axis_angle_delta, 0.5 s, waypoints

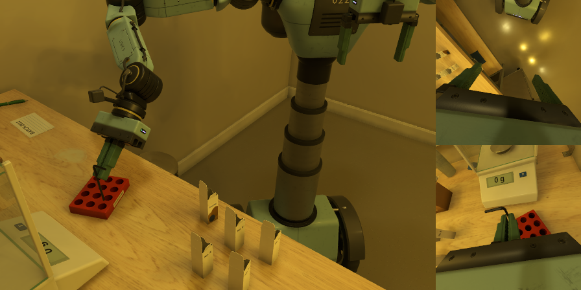R 477 -606 105, 65 -43 -63, -60 -80 -8, 3. L 419 -53 307, 0 0 -100, 0 100 0, 110. Camera 1117 -444 604, -81 10 -57, 12 99 0

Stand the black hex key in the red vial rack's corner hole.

right position: 0.0 -0.2 -1.0; rotation: -0.67 0.20 0.72 6.2; gripper: 0.0
left position: 0.0 0.1 0.0; rotation: -0.81 0.23 0.53 0.1
